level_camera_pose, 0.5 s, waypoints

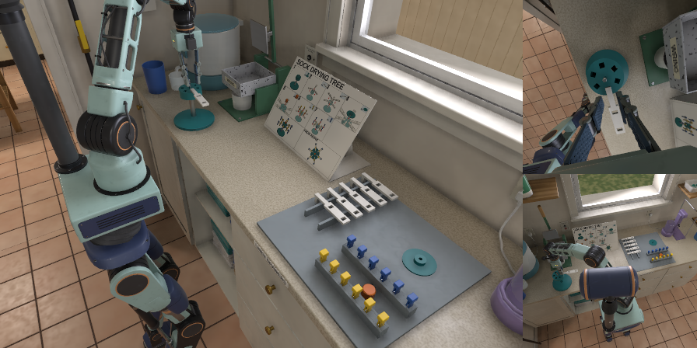R -265 588 1296, 0 100 0, 87 0 49, 30. Base. Camera 793, 0 63 78, 100 0 0
R434647574500600500587500549030 B500500500

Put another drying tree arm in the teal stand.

R466643541
